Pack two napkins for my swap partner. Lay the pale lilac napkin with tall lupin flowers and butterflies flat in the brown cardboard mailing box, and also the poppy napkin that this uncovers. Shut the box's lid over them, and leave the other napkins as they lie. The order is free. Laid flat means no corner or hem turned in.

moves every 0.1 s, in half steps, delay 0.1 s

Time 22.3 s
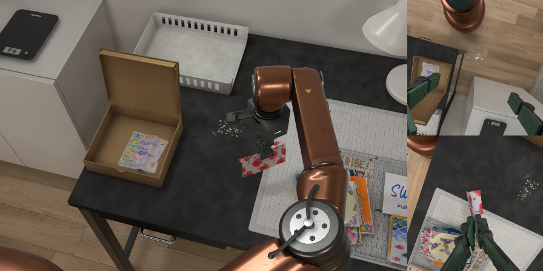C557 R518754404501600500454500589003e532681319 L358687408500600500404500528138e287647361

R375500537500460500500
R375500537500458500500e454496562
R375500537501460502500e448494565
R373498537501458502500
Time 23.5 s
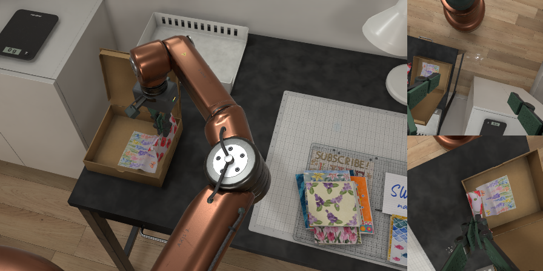C557 R453755423500600500406500534003e499684351 L358687408500600500404500528138e287647361

R431572520
R442582517
R446578514502500501500
R442564515e454528522
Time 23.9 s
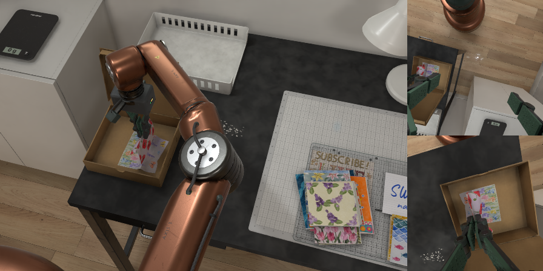C557 R441767427500600499404500527003e489692357 L358687408500600500404500528138e287647361

R440550516e450524521
R441538518
R446530516
R456526513
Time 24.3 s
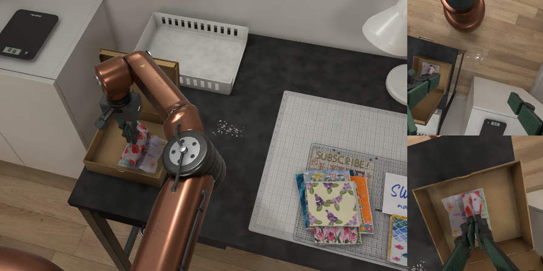C557 R430776430500600500404500527003e480696361 L358687408500600500404500528138e287647361

R465522508
R473522506
R482524503
R488528503
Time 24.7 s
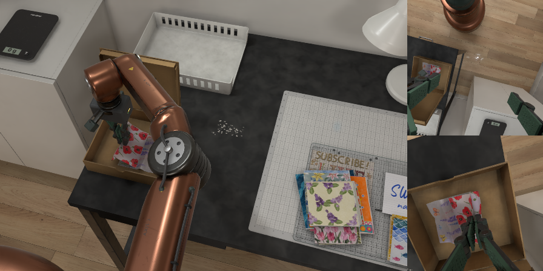C557 R424780431500600500404500527003e475699363 L358687408500600500404500528138e287647361

R494530502
R496532501
R499530498
R500526500
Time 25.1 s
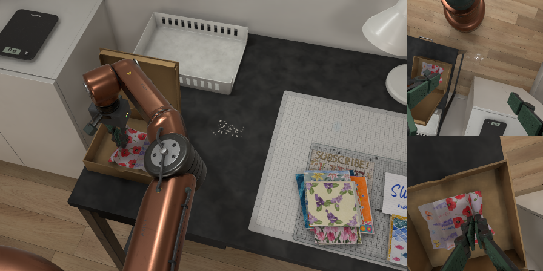C557 R423786432500600500404500527003e473702363 L358687408500600500404500528138e287647361

R496516501
R490508503500500500509
R486502502
R482500503500500500521
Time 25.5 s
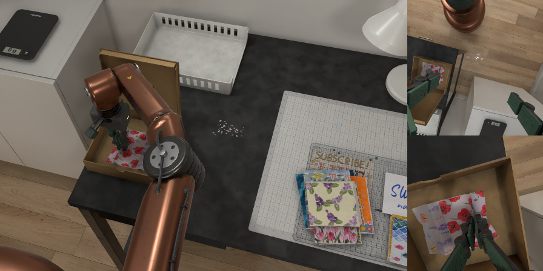C557 R422789432500600500404500528007e472704363 L358687408500600500404500528138e287647361

R482500503
R484502503500500500521
R486504502
R488504501500500500520
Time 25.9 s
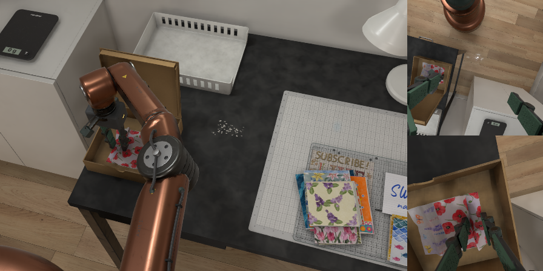C557 R419788433500600500404500528034e469704364 L358687408500600500404500528138e287647361

R492504500
hold
R498502501
hold
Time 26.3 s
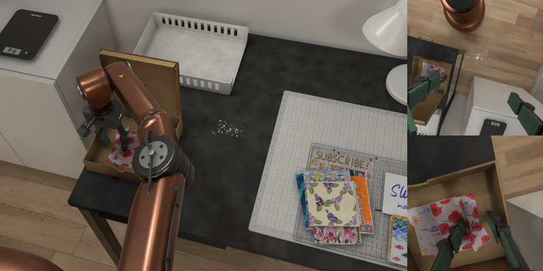C557 R417788433500600500404500527050e467704364 L358687408500600500404500528138e287647361

hold
hold
hold
R503494497
R505486496
